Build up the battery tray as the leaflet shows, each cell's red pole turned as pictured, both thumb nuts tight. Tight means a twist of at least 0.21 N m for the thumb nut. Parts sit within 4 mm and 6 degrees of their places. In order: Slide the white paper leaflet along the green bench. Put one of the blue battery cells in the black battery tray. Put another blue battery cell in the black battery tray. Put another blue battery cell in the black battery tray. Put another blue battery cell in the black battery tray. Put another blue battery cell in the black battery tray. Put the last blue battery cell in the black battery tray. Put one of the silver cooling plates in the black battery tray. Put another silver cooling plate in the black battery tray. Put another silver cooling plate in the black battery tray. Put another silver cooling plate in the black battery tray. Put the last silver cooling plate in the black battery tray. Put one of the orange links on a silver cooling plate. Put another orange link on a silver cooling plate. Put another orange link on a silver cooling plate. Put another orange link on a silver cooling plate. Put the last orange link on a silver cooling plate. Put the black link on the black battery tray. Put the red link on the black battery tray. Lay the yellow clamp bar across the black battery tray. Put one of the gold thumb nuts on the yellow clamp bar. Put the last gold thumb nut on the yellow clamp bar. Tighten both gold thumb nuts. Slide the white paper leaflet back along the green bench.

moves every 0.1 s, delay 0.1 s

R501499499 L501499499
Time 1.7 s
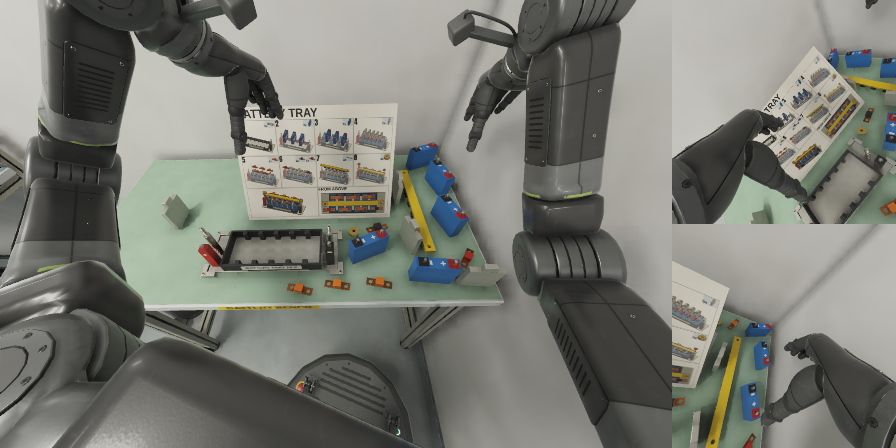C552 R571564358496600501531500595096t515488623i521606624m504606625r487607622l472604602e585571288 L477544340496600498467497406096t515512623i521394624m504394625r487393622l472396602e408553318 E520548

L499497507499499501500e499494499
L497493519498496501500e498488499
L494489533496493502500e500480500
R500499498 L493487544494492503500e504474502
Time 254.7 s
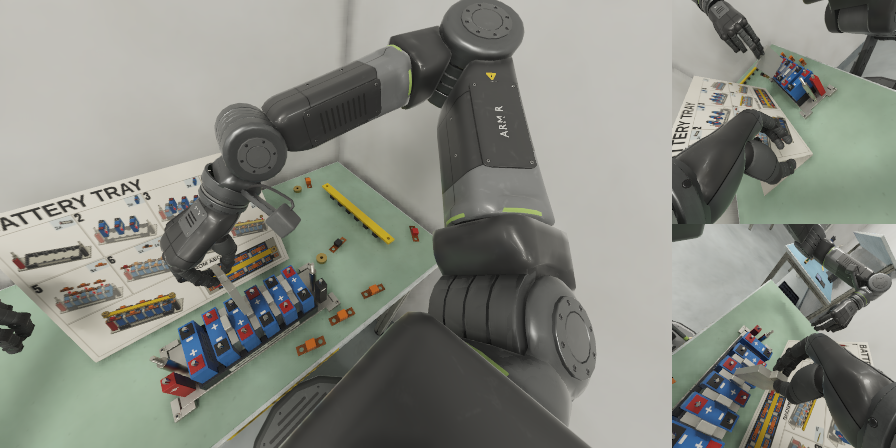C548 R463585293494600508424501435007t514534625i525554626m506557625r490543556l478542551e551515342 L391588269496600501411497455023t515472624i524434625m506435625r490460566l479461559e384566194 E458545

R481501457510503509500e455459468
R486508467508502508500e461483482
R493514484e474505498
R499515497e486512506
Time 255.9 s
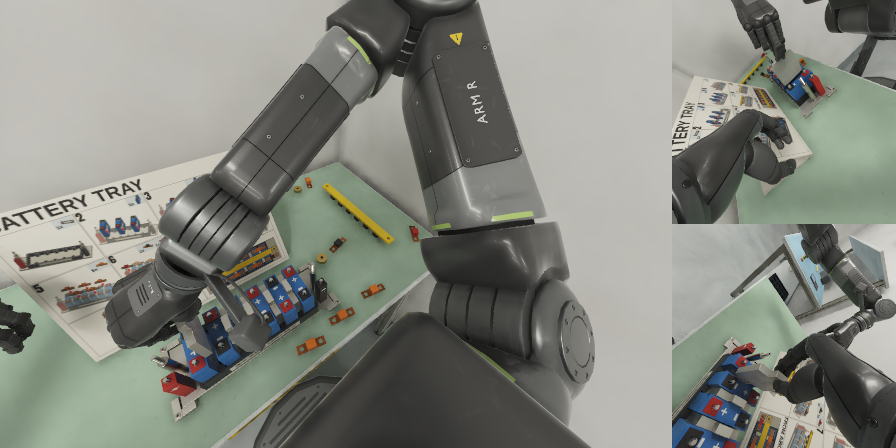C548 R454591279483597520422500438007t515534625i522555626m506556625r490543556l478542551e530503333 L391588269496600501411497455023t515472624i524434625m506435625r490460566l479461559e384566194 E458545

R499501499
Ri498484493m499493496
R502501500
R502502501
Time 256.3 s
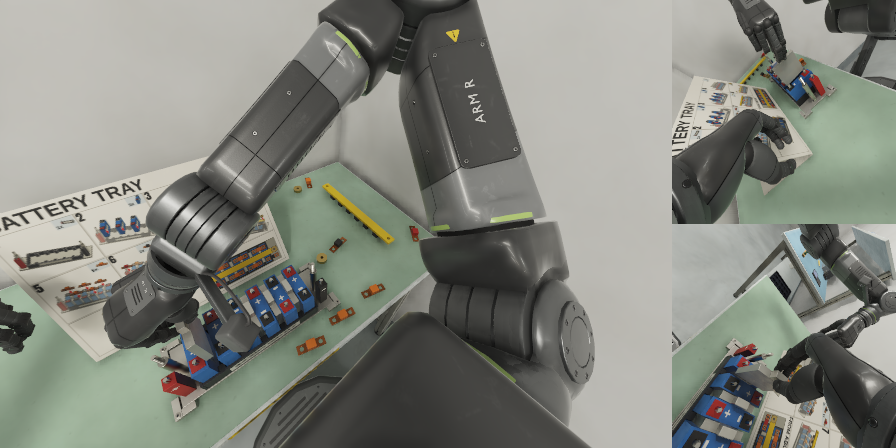C548 R454591278488598518420502439007t515533625i524555626m506556625r490543556l478542551e528502332 L391588269496600501411497455023t515472624i524434625m506435625r490460566l479461559e384566194 E458545

R502503500
R502503499
R502503499
R502504500
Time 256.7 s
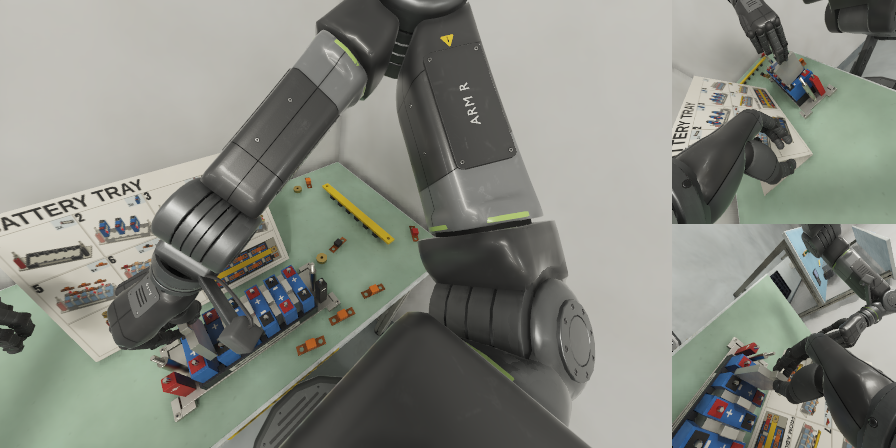C548 R454593278488598518420501440007t515533625i525554626m506556625r490543556l478542551e528503332 L391588269496600501411497455023t515472624i524434625m506435625r490460566l479461559e384566194 E458545

hold
R502503500
Ri495484493m500492497
hold
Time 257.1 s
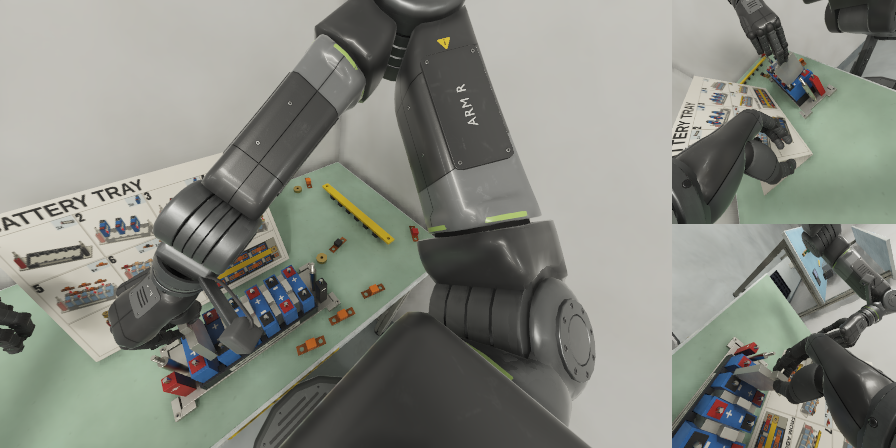C548 R453593279487597518420501440007t514533625i525554626m506556625r490543556l478542551e527504333 L391588269496600501411497455023t515472624i524434625m506435625r490460566l479461559e384566194 E458545

hold
R503498500
R503494500
R502490500
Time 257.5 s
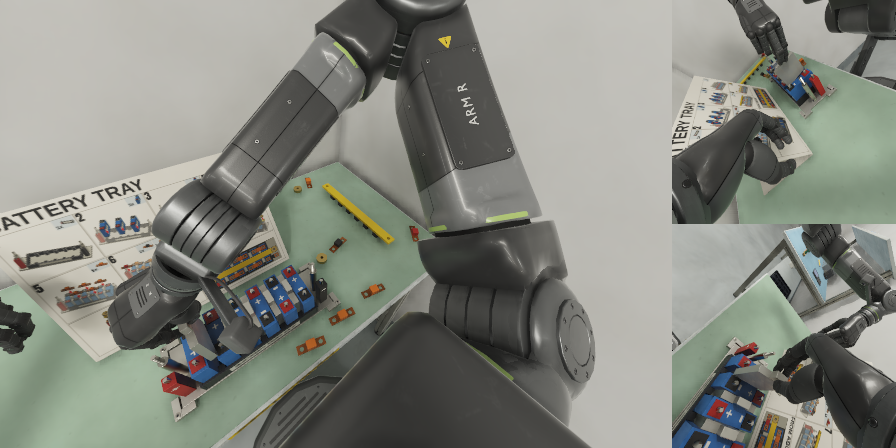C548 R454593279488598518420502440007t515533625i524554626m506556625r490543556l478542551e527504333 L391588269496600501411497455023t515472624i524434625m506435625r490460566l479461559e384566194 E458545

R501488499e505490494
Re503492495
hold
R501500500
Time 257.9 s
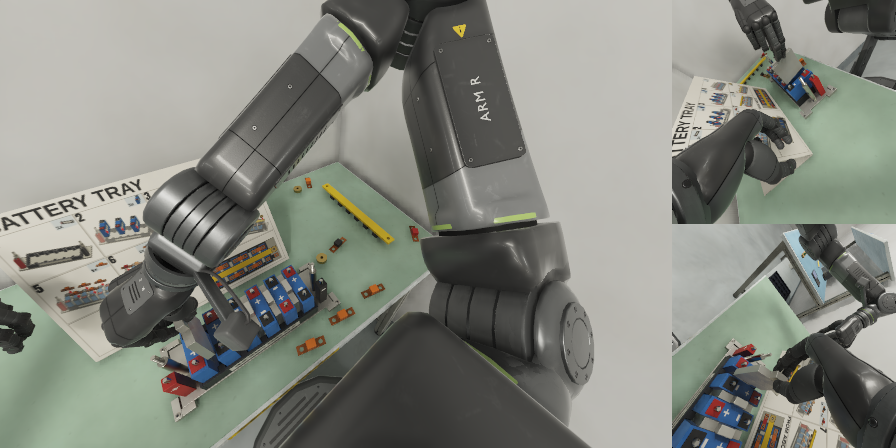C548 R454590278488598518420501439007t515533625i524554626m506556625r490543556l478542551e529501331 L391588269496600501411497455023t515472624i524434625m506435625r490460566l479461559e384566194 E458545

hold
Rt506523491
R502498500
hold
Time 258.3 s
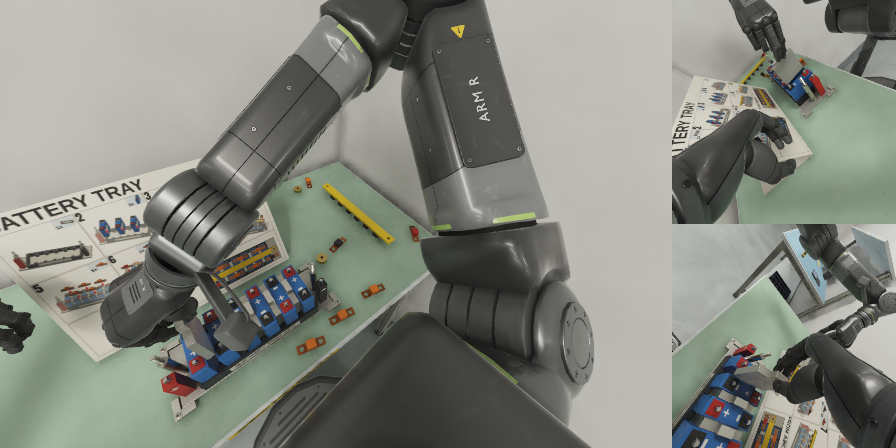C548 R454590278488598518420501439007t515533625i524554626m506556625r490543556l478542551e529501331 L391588269496600501411497455023t515472624i524434625m506435625r490460566l479461559e384566194 E458545

R502500500500504502500
R502501500501507504500
R501501500501505503500
R501500500
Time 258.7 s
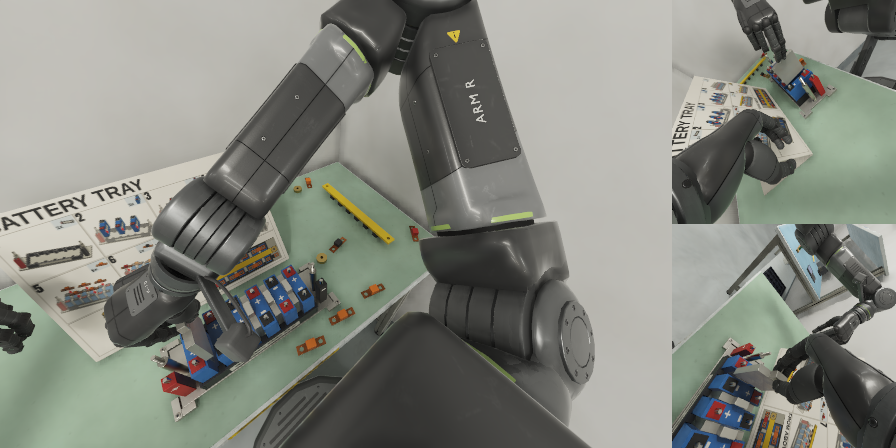C548 R454591279486597520417499444007t516533625i524554626m506556625r490543556l478542551e528502332 L391588269496600501411497455023t515472624i524434625m506435625r490460566l479461559e384566194 E458545

R501502499
R502503499
R502503499
R501503500
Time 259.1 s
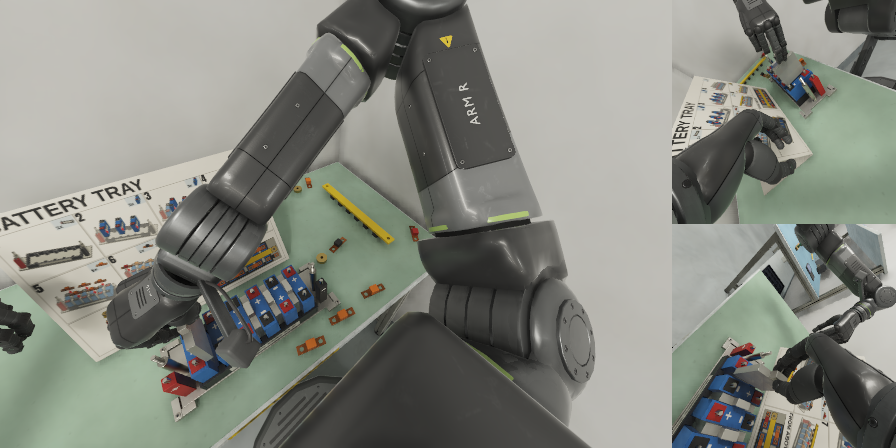C548 R454592278486597520417499445007t516533625i524554626m506556625r490543556l478542551e527504333 L391588269496600501411497455023t515472624i524434625m506435625r490460566l479461559e384566194 E458545

R501504500
R502504500
hold
R502500499
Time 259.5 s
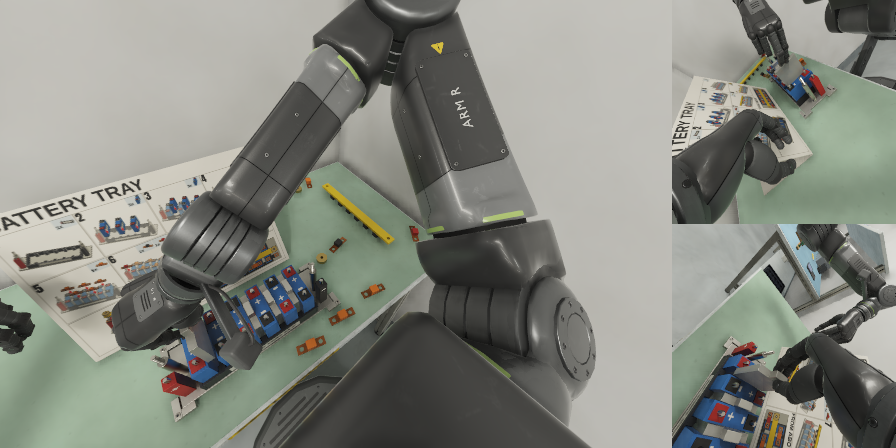C548 R454594278486597520417499445007t516533625i524554626m506556625r490543556l478542551e526505334 L391588269496600501411497455023t515472624i524434625m506435625r490460566l479461559e384566194 E458545

hold
hold
hold
R500505502497499499500t505523492i495483492m500493497
R499512504495498497500
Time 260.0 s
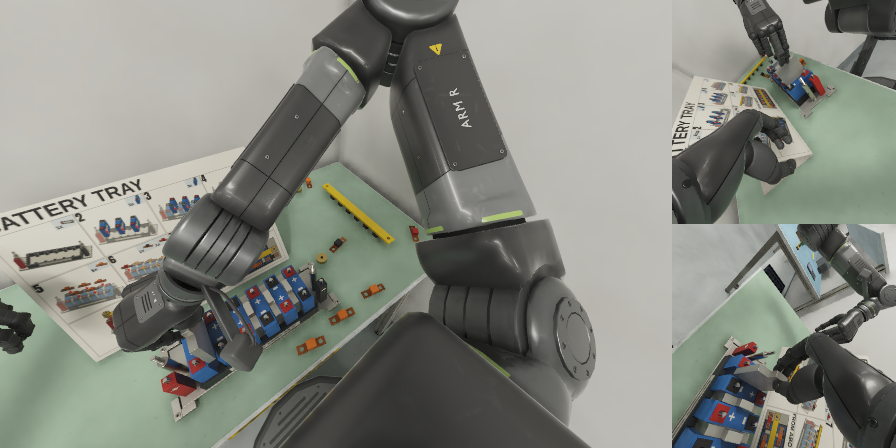C548 R454595278486597520417499445007t516533625i524554626m506556625r490543556l478542551e526506334 L391588269496600501411497455023t515472624i524434625m506435625r490460566l479461559e384566194 E458545

R498516505494499496500
R499515504494500496500t505523492i503486495m499495498e496506503
R500513503496500497500i504487495m499492496e496507503
R501510501498500499500t504524491e496508503
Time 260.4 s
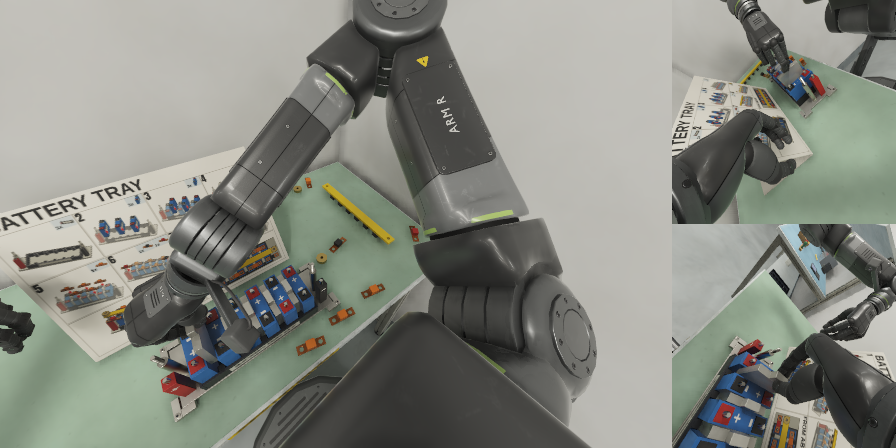C548 R453601279491599512418499443007t515533625i518554625m506555625r490543556l478542551e525510336 L391588269496600501411497455023t515472624i524434625m506435625r490460566l479461559e384566194 E458545

R501506501t501523492i498484493m499491495e497507502
R501503501e499504502
R500500503
R499499504501500501500
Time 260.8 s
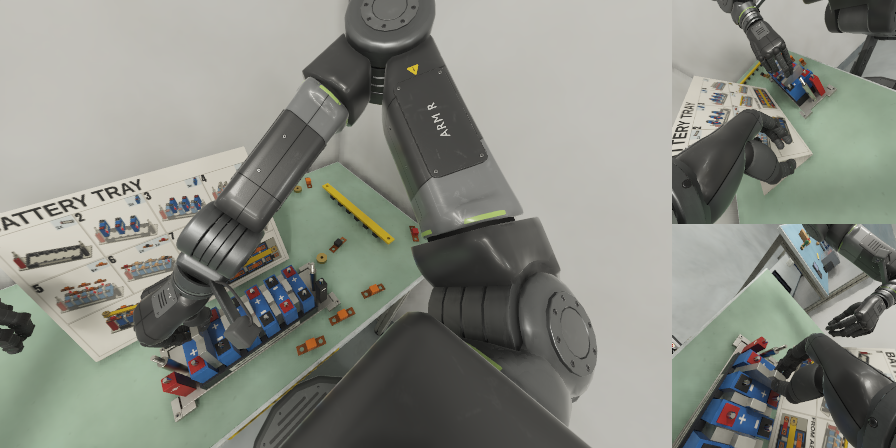C548 R453604280492599510418499443007t517533625i522554626m506555625r490543556l478542551e523512337 L391588269496600501411497455023t515472624i524434625m506435625r490460566l479461559e384566194 E458545

R499499503502500501500
R501501500502500501500
R502502498503500502500t500523491
R504503497503500503500
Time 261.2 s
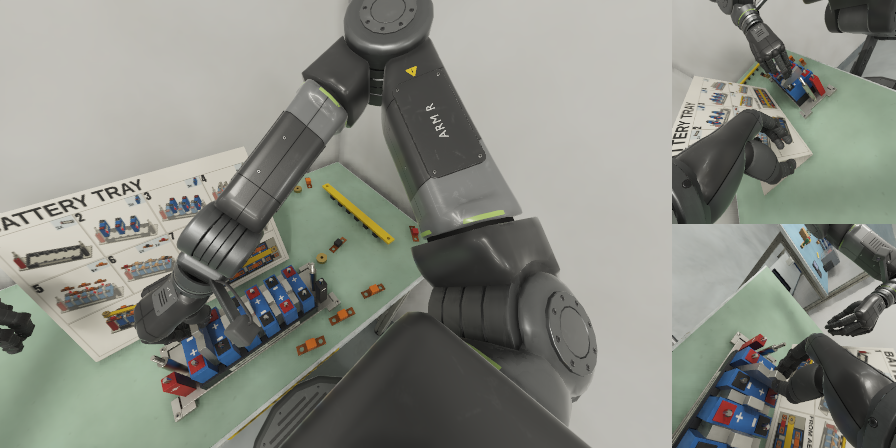C548 R452605281491599512418499443007t517533625i521554626m505555625r490543556l478542551e523513337 L391588269496600501411497455023t515472624i524434625m506435625r490460566l479461559e384566194 E458545

R504503497504500503500
R504502497503500503500
R503501498502500502500t499523492i499485494
hold
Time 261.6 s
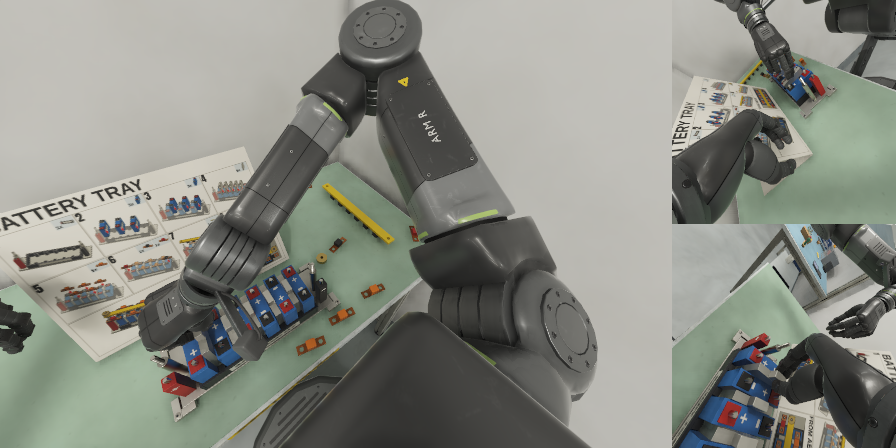C548 R453607280487598517418499443007t516533625i521554626m505555625r490543556l478542551e522517339 L391588269496600501411497455023t515472624i524434625m506435625r490460566l479461559e384566194 E458545

hold
hold
R503503497503499501500
R503507496505498503500
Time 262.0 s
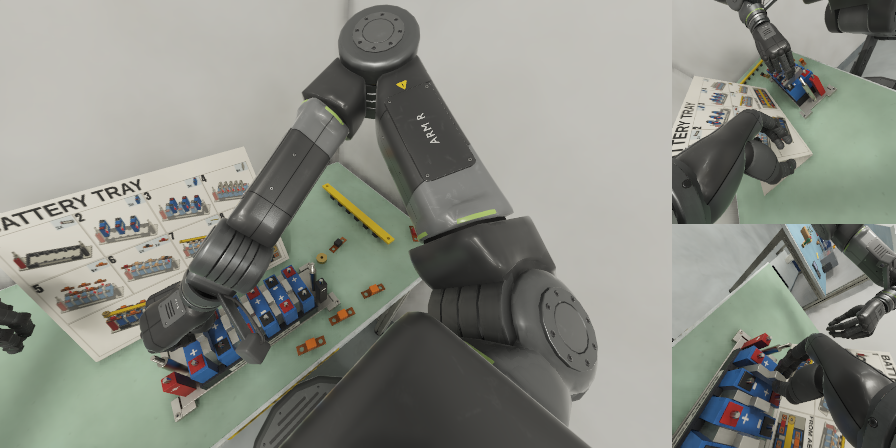C548 R453607280486598517418499443007t516532625i522553626m505555625r490543556l478542551e522518339 L391588269496600501411497455023t515472624i524434625m506435625r490460566l479461559e384566194 E458545

R503508496505498503500
R503506497
R502504498t498523492i498486494
R502502499
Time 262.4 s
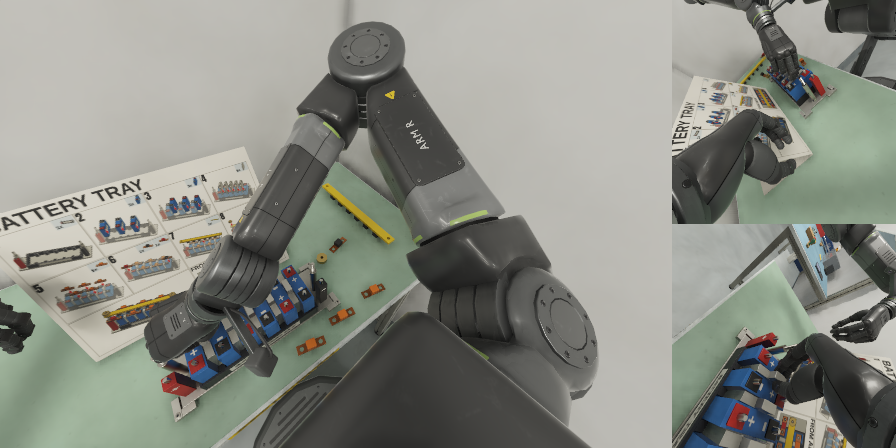C548 R453610279483596523419500441007t516532625i522553626m505555625r490543556l478542551e519522340 L391588269496600501411497455023t515472624i524434625m506435625r490460566l479461559e384566194 E458545

R502501500
Rt498518494i498490496m500494497
Rt499506499i499497499m500498499
Rt500499500i500501500m500501500
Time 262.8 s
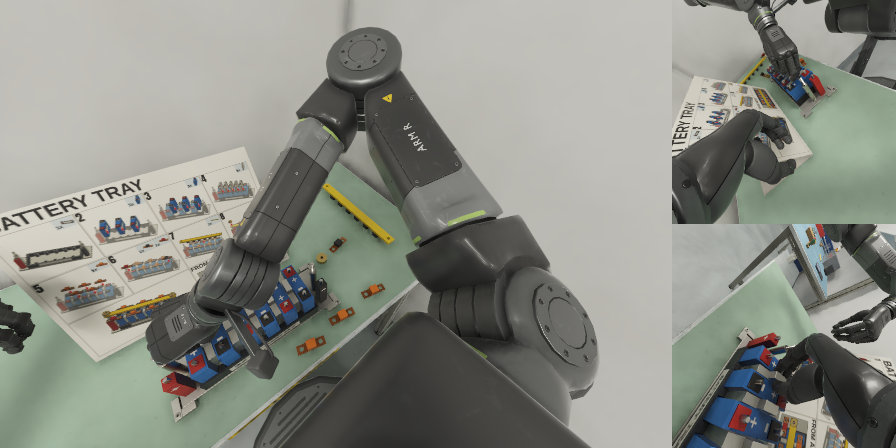C548 R453611279483596523419499441007t516532625i523553626m505555625r490543556l478542551e519523340 L391588269496600501411497455023t515472624i524434625m506435625r490460566l479461559e384566194 E458545

R501500501t500499500i500502500
R501499501t500499499i500503500m500502500
R501498501t500499499i500503500m500503500
R501494500t500496499i500508500m500506500r500499501l500499501
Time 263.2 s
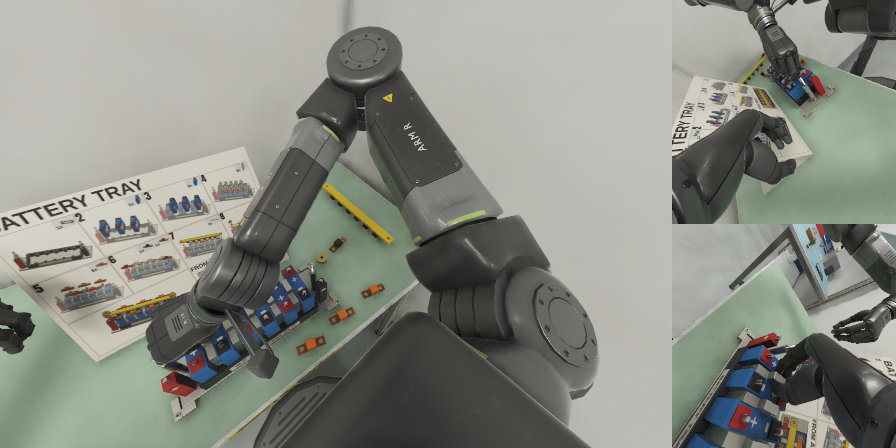C548 R453611279483596522419499441011t516529626i522554626m505556625r490543556l478542551e519523340 L391588269496600501411497455023t515472624i524434625m506435625r490460566l479461559e384566194 E458545

R501482500i500511500m500508501r500499502l500499504
R502468501500500501500t500501500i501506500m501504500r500498506l500499503
R505457508t500498500i501507500m501506500r500499504l501498504e528455486
R509452518501501500500t499495500i501508500m500509500r500497504l501498503e541450483
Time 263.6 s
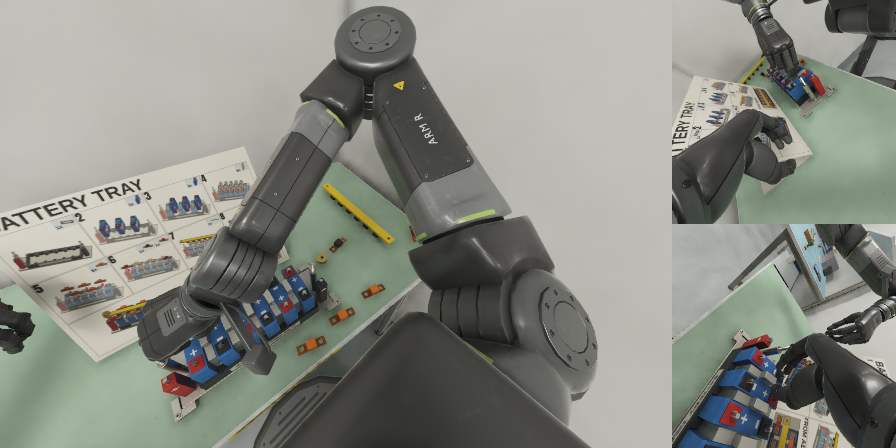C548 R453604279483596523419499441023t516526625i523564626m506564625r490541559l478540554e522516338 L391588269496600501411497455023t515472624i524434625m506435625r490460566l479461559e384566194 E458545

R512456529501502500500m500508500r500498503l501499503e551459485
R515464538501503500500m500505500r500499503e555475490
R518476545501503501500t500499500l500500502e555498502
R520486549502503501500e553517512
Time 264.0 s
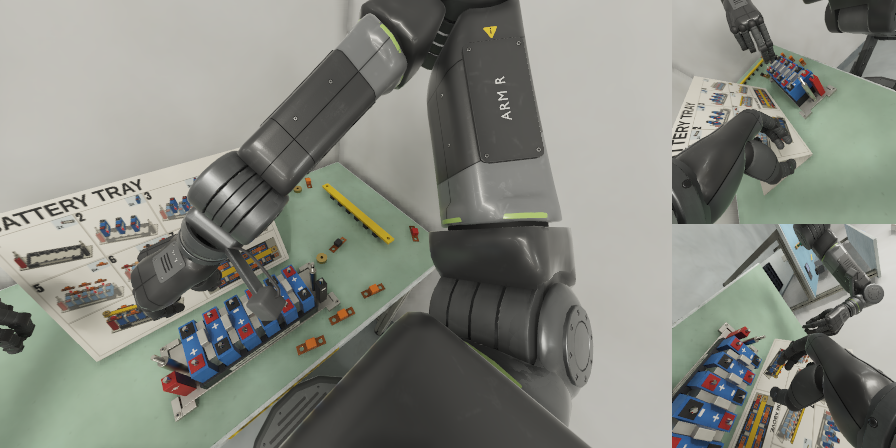C548 R458586291483595524418500443035t515522625i524572626m506572625r490539563l479539558e542500333 L391588269496600501411497455023t515472624i524434625m506435625r490460566l479461559e384566194 E458545

R521493551502503500500r500501501e549530516
R520495551502503499500r500501501l500500501e546535515
R520496552501503499500r500501501e542533509
R521498551500503499500e539534506
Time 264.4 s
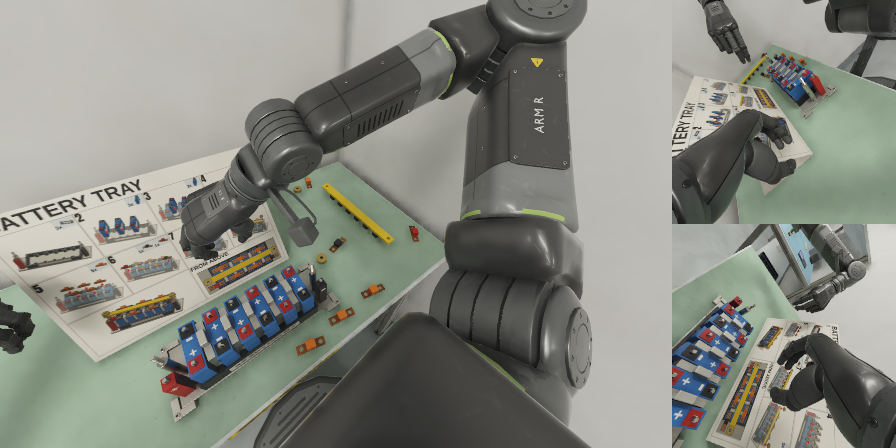C548 R465582312483595527415500447036t515521625i524572626m506572625r490540565l479539559e563511338 L391588269496600501411497455023t515472624i524434625m506435625r490460566l479461559e384566194 E458545

R522499551499503498500r500500501e534534504
R522500552498503498500
R522501553496503497500
R522503554495503496500
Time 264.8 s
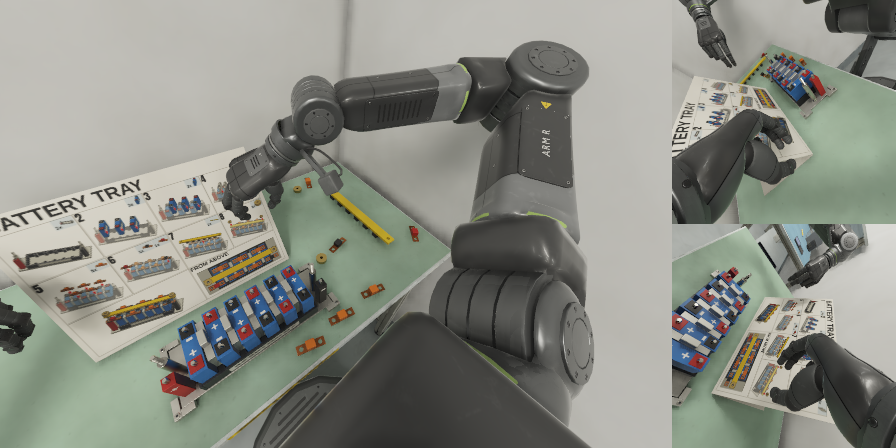C548 R474582334486596525413500451036t515521625i524572626m506572625r490540566l478539560e578525340 L391588269496600501411497455023t515472624i524434625m506435625r490460566l479461559e383566194 E458545

R520504554495503497500
R517504554497503498500e504510501
R514503553500504499500e498504502
R511503553502504500500e495502503
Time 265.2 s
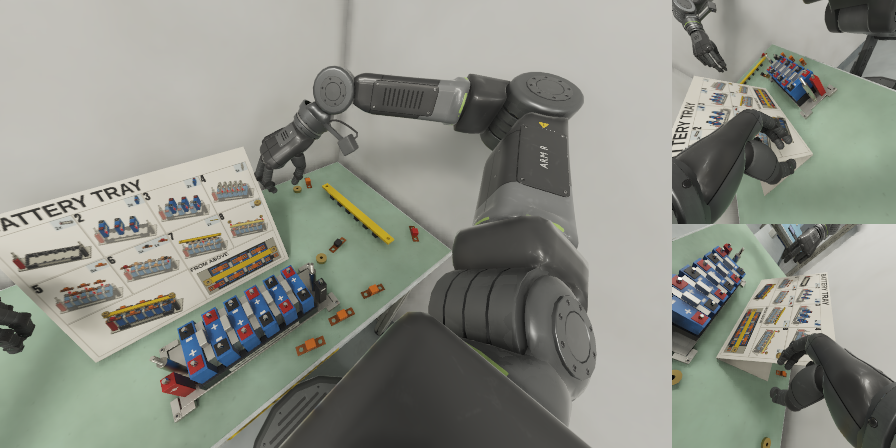C548 R483584356491598519411500455036t515521625i524572626m506572625r490540566l478539560e582532340 L391588269496600501411497455023t515472624i524434625m506435625r490460566l479461559e383566194 E458545

R508503553504504501500e493503504
R507503554506505502500e490502505
R506504555507505503500
R505506556508505503500
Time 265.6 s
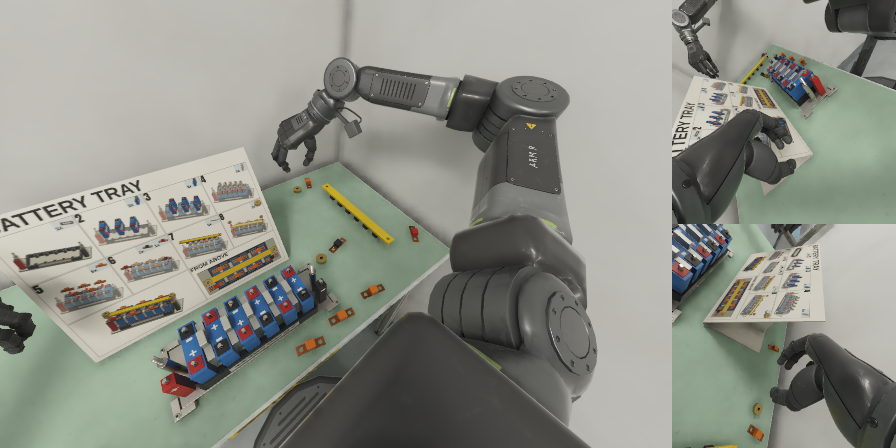C548 R487586379491597523408501460036t515521625i524572626m506572625r490540566l478539560e579533342 L391588269496600501411497455023t515472624i524434625m506435625r490460566l479461559e383566194 E458545

R503509554509505503500
R501512552509505503500
R500518546508505502500
R499524539508504502500e481511508
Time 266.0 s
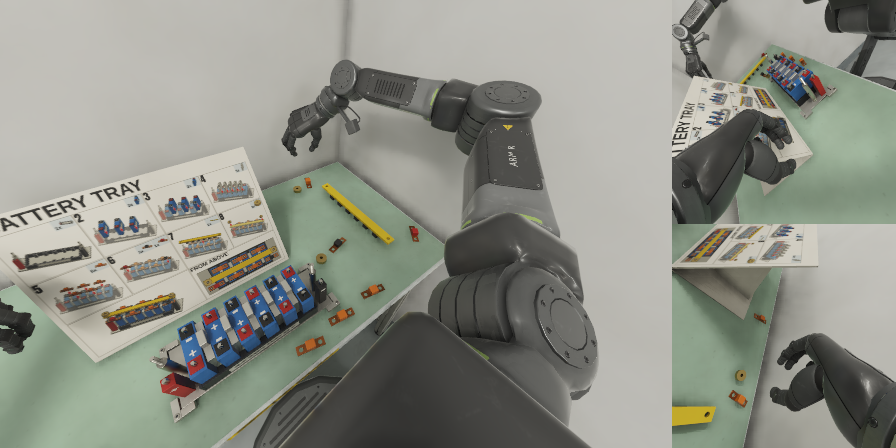C548 R488590403489593534406501467036t515521625i524572626m506572625r490540566l478539560e573536345 L391588269496600501411497455023t515472624i524434625m506435625r490460566l479461559e383566194 E458545

R499534531507503502500e482514507
R500542526506503501500
R500545516
R500542505
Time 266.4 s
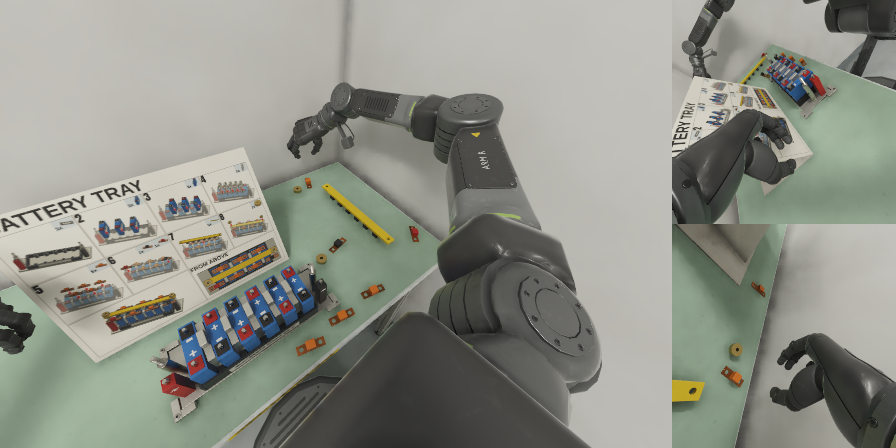C548 R488604419489590543404502472036t515521625i524572626m506572625r490540566l478539560e565543348 L391588269496600501411497455023t515472624i524434625m506435625r490460566l479461559e383566194 E458545

R501532500501500501500
R500521498
R500510498
hold
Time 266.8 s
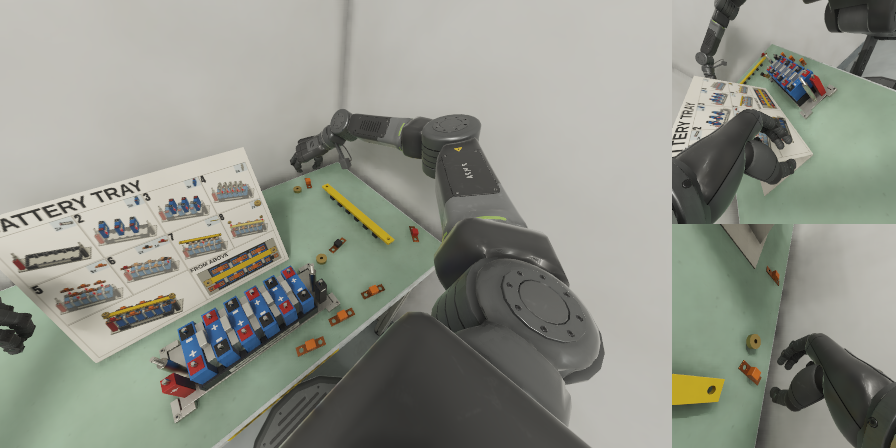C548 R488619421488589544404501472036t515521625i524572626m506572625r490540566l478539560e563551348 L391588268496600501411497455023t515472624i524434625m506435625r490460566l479461559e383566193 E458545

hold
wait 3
R500498498
R499498498
hold
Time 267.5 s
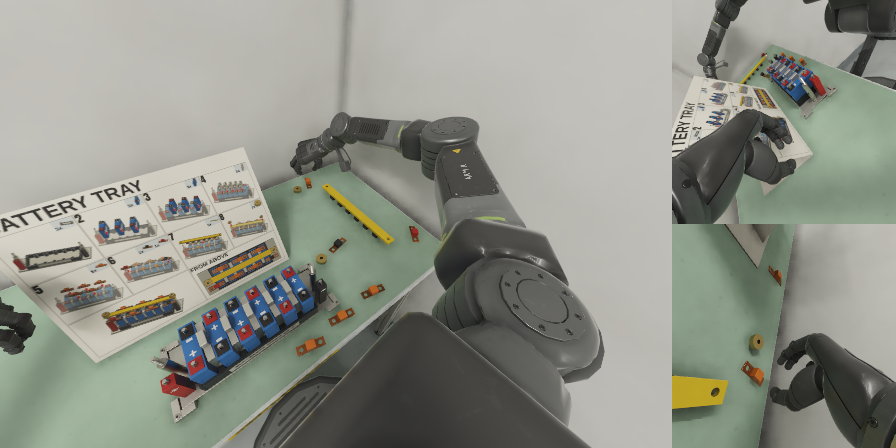C548 R488620420488589544404501472036t515521625i524572626m506572625r490540566l478539560e563552349 L391588269496600501411497455023t515472624i524434625m506435625r490460566l479461559e383566194 E458545

R500498499
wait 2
Rt500496501i499505501m500496498
Rt500486502i497516502m499483487
Rt500475500i496526500m499473469
Rt501472497i495527497m500476460
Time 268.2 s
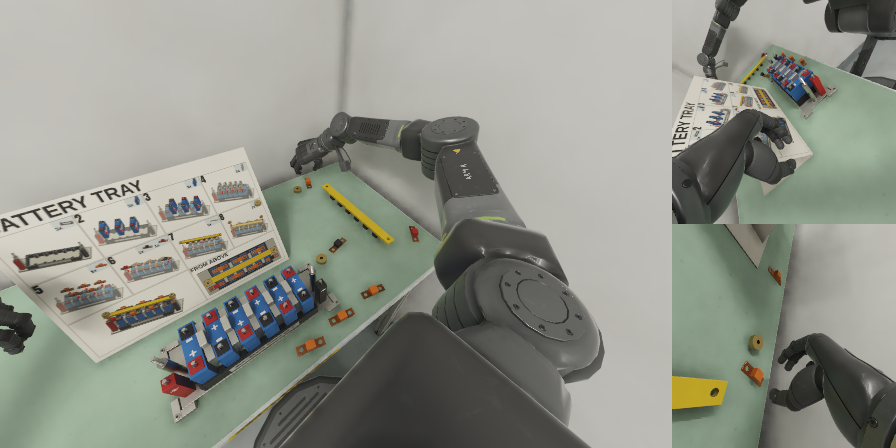C548 R487620420488589544404501472041t515517626i523579627m506566621r490540566l478539560e563552349 L391588269496600501411497455023t515472624i524434625m506435625r490460566l479461559e383566194 E458545

Rt500479496i494518496m501488467
Rt500489498
Rm500499493
Rm500501495
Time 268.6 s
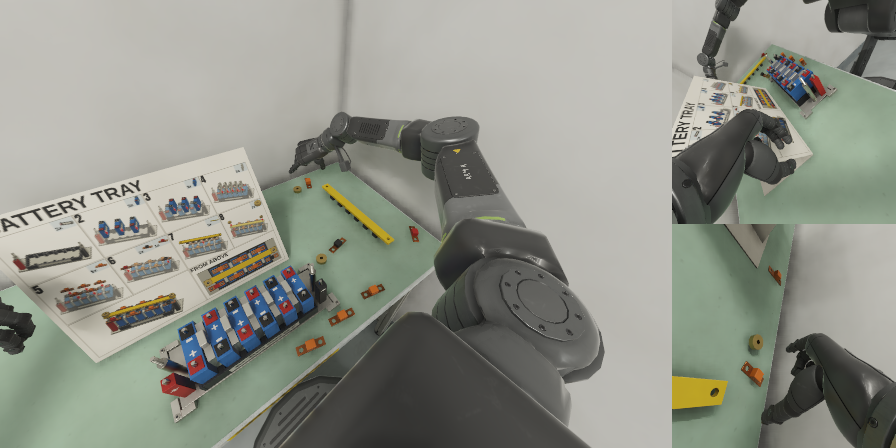C548 R487620420488589544404501472070t515489623i516606624m506543579r490540566l478539560e563552349 L391588269496600501411497455023t515472624i524434625m506435625r490460566l479461559e383566194 E458545

Rt500508502i500497501
R500501499t500514502i500492502
R500503498t500515501i500489502
R500504498t500511500i500487501
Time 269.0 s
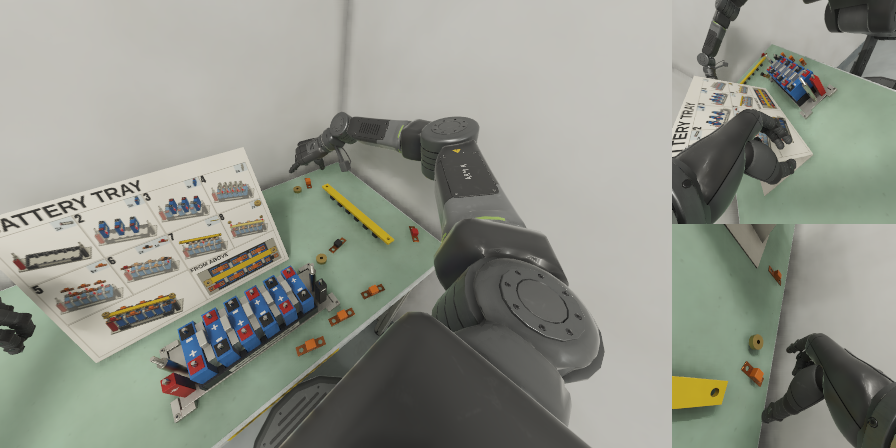C548 R487620420488589544404501472063t515495625i515603625m506544574r490540566l478539560e563552349 L391588269496600501411497455023t515472624i524434625m506435625r490460566l479461559e383566194 E458545

R501504499t500509499i500488500
R501504499t500511500i500490500
R500504499t500513500i500489500
R500503499t500512500i500489500
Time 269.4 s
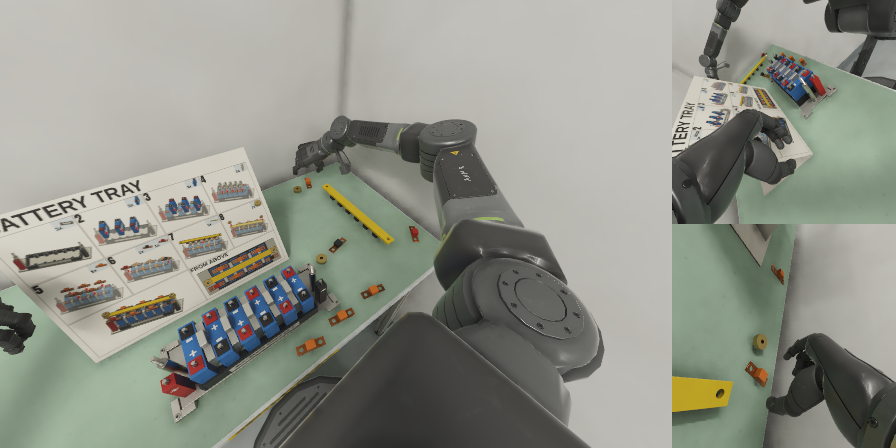C548 R488622420488589544404501472041t515509624i515587626m506544574r490540566l478539560e563553349 L391588269496600501411497455023t515472624i524434625m506435625r490460566l479461559e383566194 E458545

R500503499t500508500i500489500
R500503499t500501500i500498500
R500504499t501507499i501492499m500500498r500501498l500501498
R500504499t500501500i500497500m500500501r499500500l501500500
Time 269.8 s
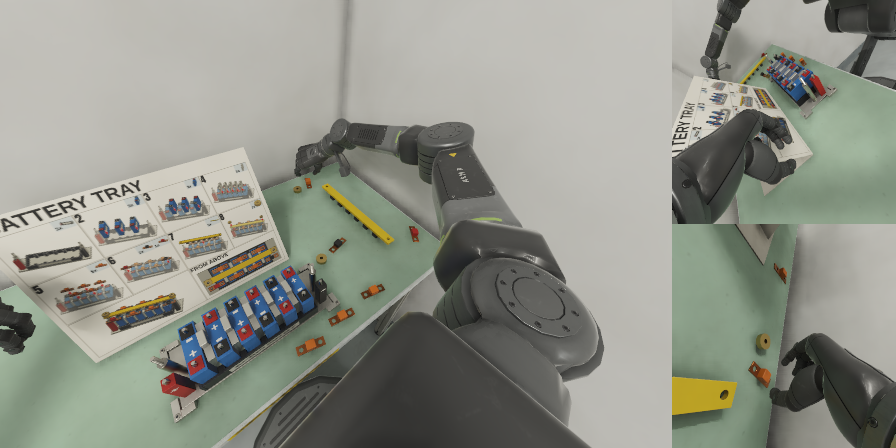C548 R487624420488589544404501472024t515520625i515575626m506544574r490540566l478539560e562554349 L391588269496600501411497455023t515472624i524434625m506435625r490460566l479461559e383566194 E458545

R500505499t500504499i500493499m500500499e497499500
R501512499t499498500i499501500m500500501r500500501l500500501e496503500
R501517500501500500500t500501500i500498500e496512500
R501514499t500503500i500497500
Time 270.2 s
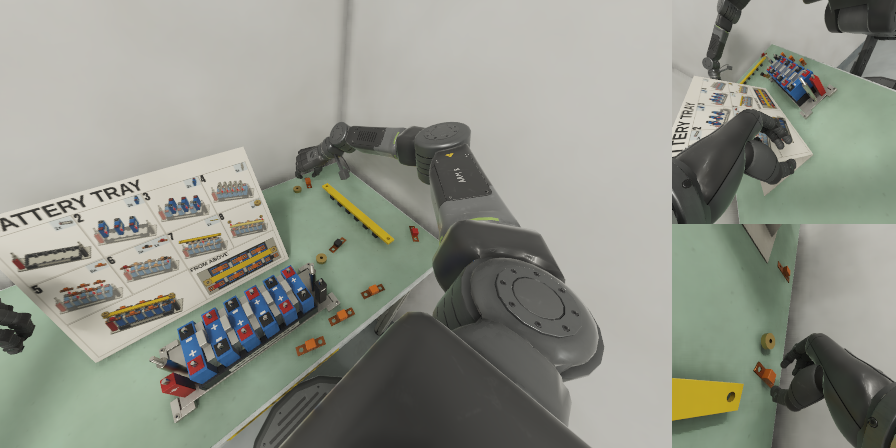C548 R488628420488589544404501472018t515523624i516570625m506543573r490540566l479539560e561555349 L391588269496600501411497455023t515472624i524434625m506435625r490460566l479461559e383566194 E458545

Ri500496500
R500500499t500504500i500496500
Rt500503500i500496500
Rt500503500i500496500
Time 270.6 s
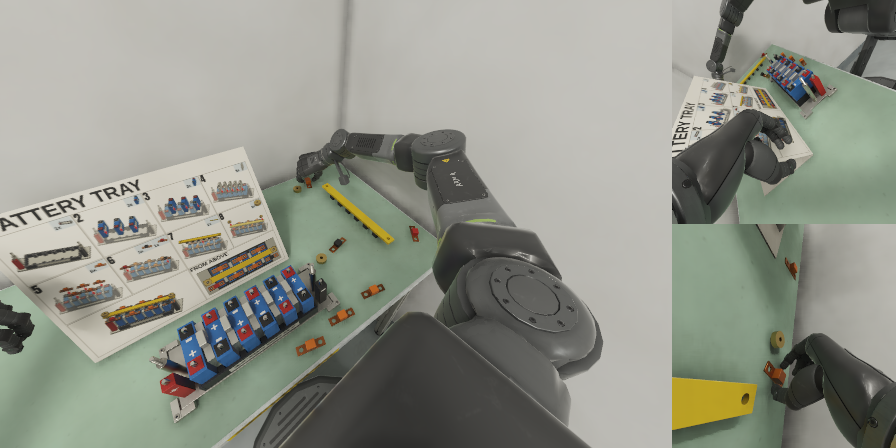C548 R488632420488589545404501472014t515526624i516568625m506543574r490540566l478539560e561558349 L391587268496600501411497455023t515472624i524434625m506435625r490460566l479461559e383566193 E458545

Rt500503500i500496500
Rt500503500i500496500
Rt500503500i500495500
Rt500503500i500495500
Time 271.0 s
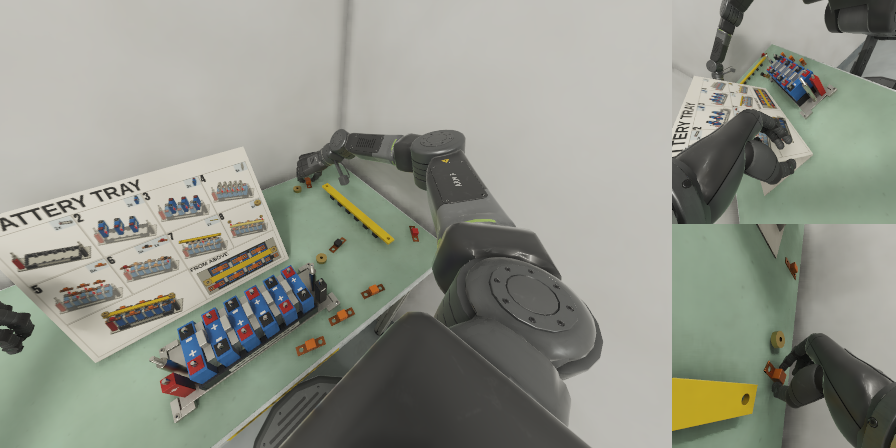C548 R488632420488589545404501472009t515529624i516563625m506543574r490540566l478539560e560558349 L391587268496600501411497455023t515472624i524434625m506435625r490460566l479461559e384566193 E458545

Rt500503500i500499500
Rt500505499i501494498
Rt501511497i502488496m500500497r500500497l501500497
R501498499t501516495i502483494
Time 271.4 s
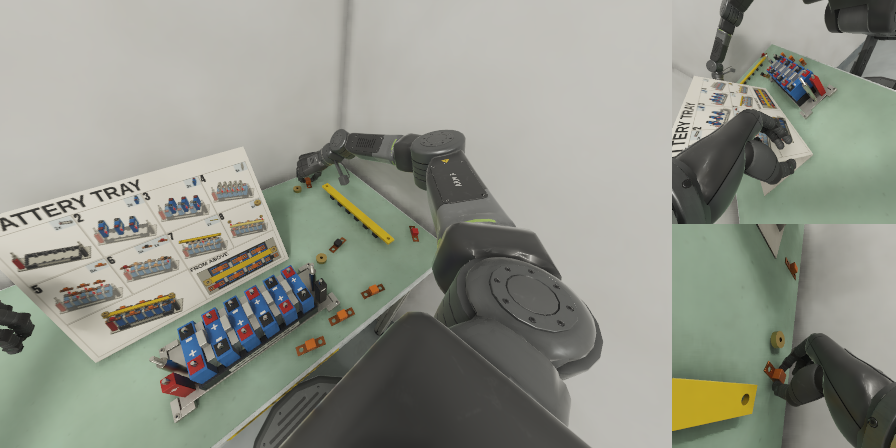C548 R488632420488589545404501472006t515531624i516560625m506544574r490540566l478539560e560558349 L391587268496600501411497455023t515472624i524434625m506435625r490460566l479461559e383566194 E458545

R500496499i502484494m500500497r500500497
R500492499t501517494i503484494m500500497r500500497l501501497
R501483499m500500497r500500497
R501473499m500500497r500500497
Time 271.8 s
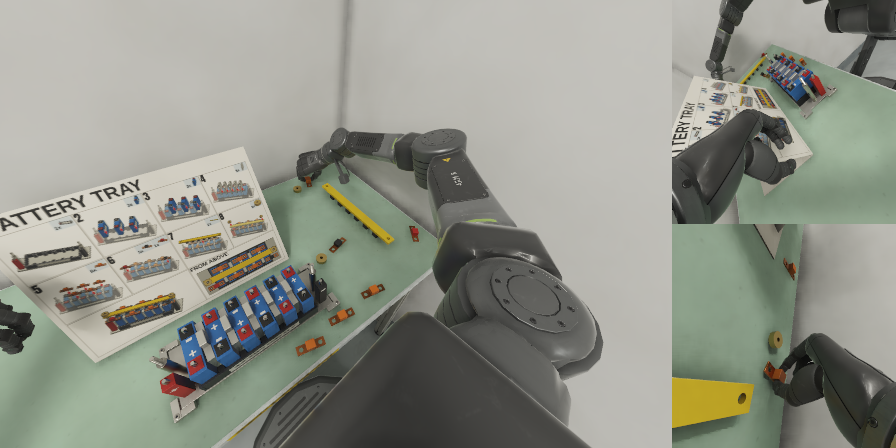C548 R488630420488589545404501472005t515532624i516559625m506544570r490540562l479540556e561557349 L391587268496600501411497455023t515472624i524434625m506435625r490460566l479461559e384566193 E458545

R500462497m500500497r500500497l500500498
R498456494500502500500
R496453487500504500500t502516495i502483494m500500497r500501497l500500498e512469497
R496455480500505500500
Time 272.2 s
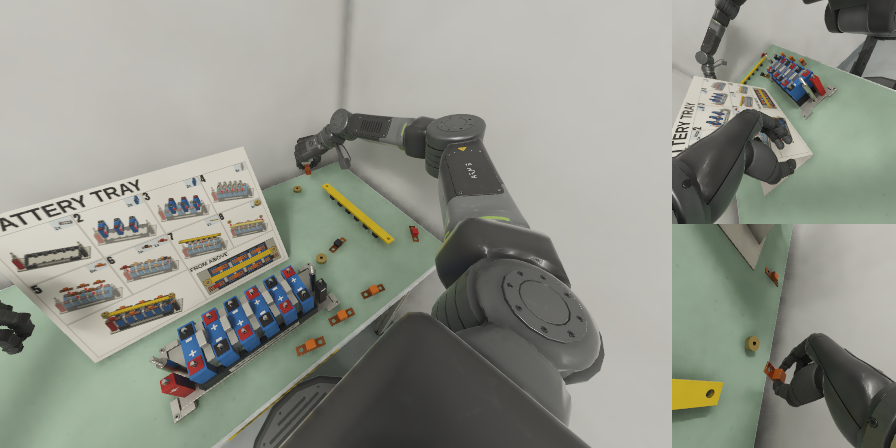C548 R487614419489588545403501474004t515532624i516559625m506544567r491540559l479540553e565550348 L391587268496600501411497455023t515472624i524434625m506435625r490460566l479461559e383566193 E458545

R495458471500507500500m500500497l500501499
R494464464499509500500
R492470457499511500500m500501498r499501499l500501499e519482491
R492477453499513500500e517494493
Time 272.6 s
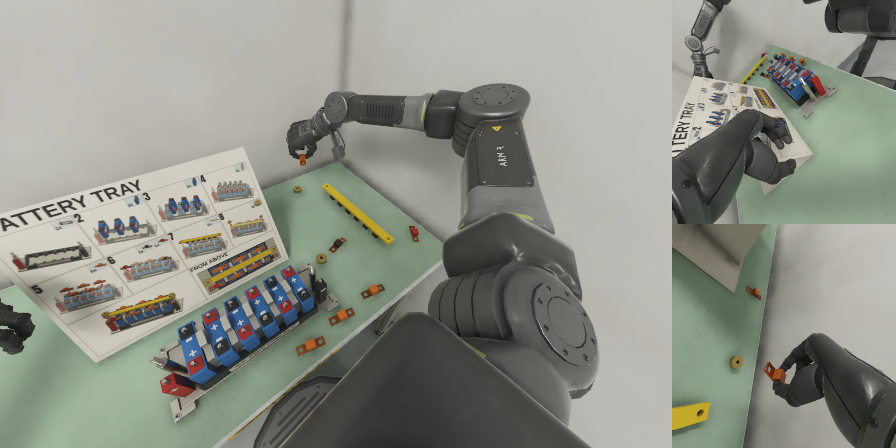C548 R485598407494589546401501485005t515532624i516559625m506544564r491541557l479541552e572537345 L391588269496600501411497455023t515472624i524434625m506435625r490460566l479461559e383566194 E458545

R491483450500514500500e513499495
R490488449500514500500e505495497
R490493447500514500500e498492499
R490497445500515500500e493490501
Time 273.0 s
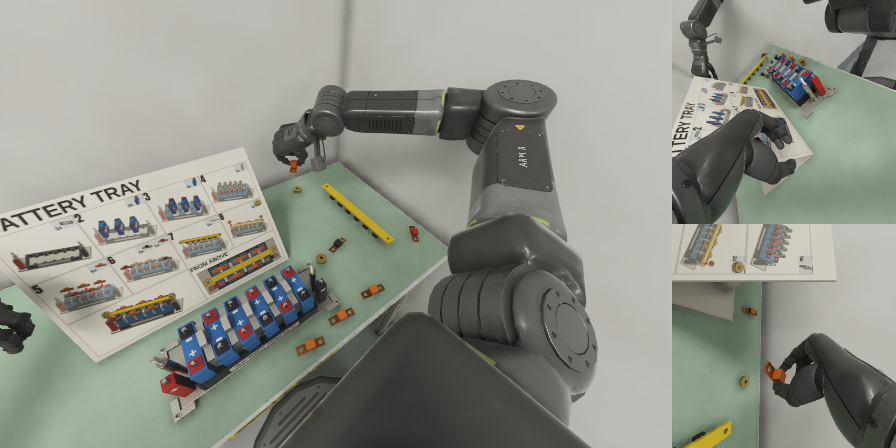C548 R481592386503589546400501504005t515532624i516559625m506545563r490542556l478541551e578535343 L391587269496600501411497455023t515472624i524434625m506435625r490460566l479461559e383566194 E458545

R490497445500515500500
R490497446499515500500
R490498447499515500500
R490499447499516500500
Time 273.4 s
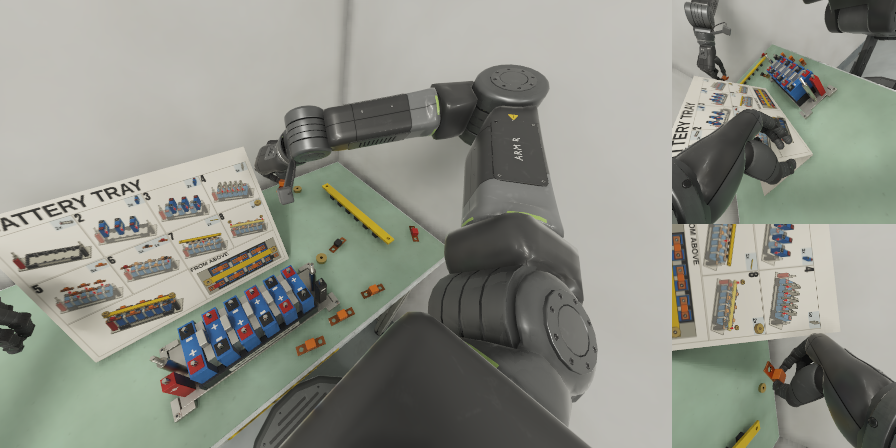C548 R477592363513589545403501525005t515532624i516559625m506545563r490542556l478541551e572531344 L391588269496600501411497455023t515472624i524434625m506435625r490460566l479461559e383566194 E458545

R490501447500516500500e451481504
R490502446500515500500e444481501
R489503446500515500500e437482497
R489505445499515500500e432483491
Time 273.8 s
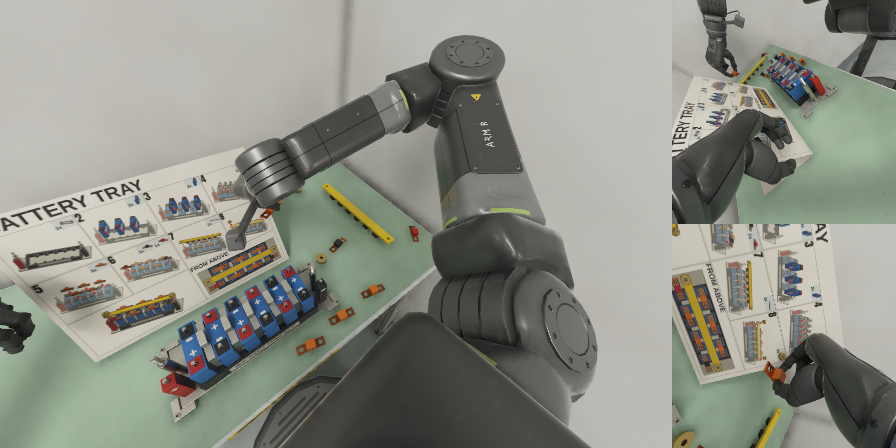C548 R473593341522589541411501545005t515532624i516559625m506545563r490542556l478541551e553524346 L391588269496600501411497455023t515472624i524434625m506435625r490460566l479461559e384566194 E458545

R489507446499515500500e429485484
R489509447499516499500e428491479
R488511449500516499500e429492472
R488513451500515500500e434493465
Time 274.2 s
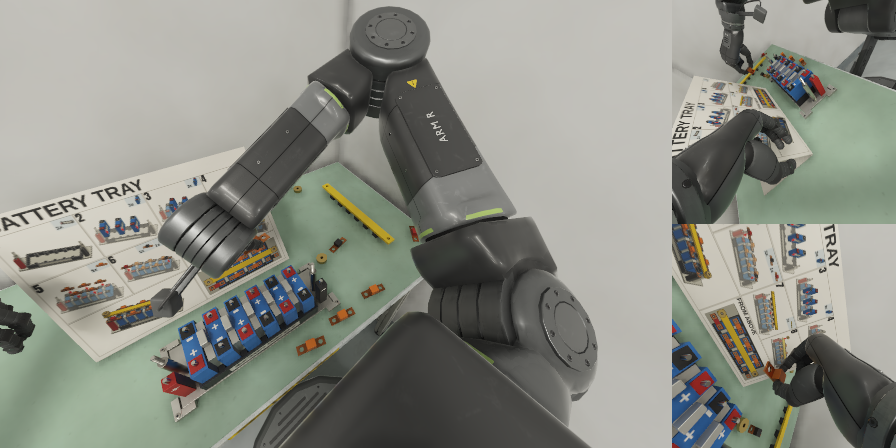C548 R468596318530589534423502564005t515532624i516559625m506545563r490542556l478541551e524518340 L391588269496600501411497455023t515472624i524434625m506435625r490460566l479461559e384566194 E458545

R490513456500513500500e445499467
R493514462499512500500
R496514474499508500500
R498515485500504500500
